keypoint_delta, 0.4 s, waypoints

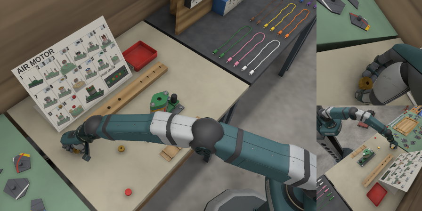R -316 946 457, -2 100 1, -96 -2 28, 25, tips 15 25 124, 21 66 125, 4 64 126. Base. Camera 964, 0 82 58, 100 0 0

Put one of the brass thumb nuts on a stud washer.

R500496500481500506519500494t500502500i500496500m500496500 B500500500
